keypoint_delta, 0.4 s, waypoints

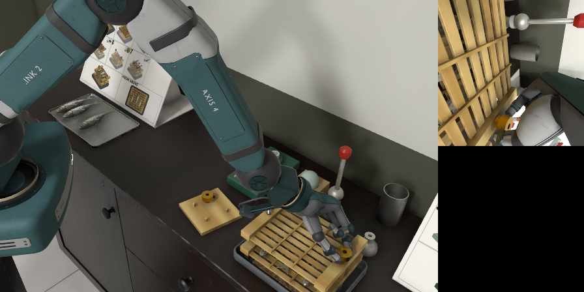R 231 637 534, 45 69 -56, 69 13 71, 13, tips 15 27 124, 15 66 125, 7 43 71. Base. Camera 1597, 0 60 80, 100 -1 0

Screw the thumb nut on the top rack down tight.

R518486494473527521458524501t500508498i501493499m500500495 B500500500
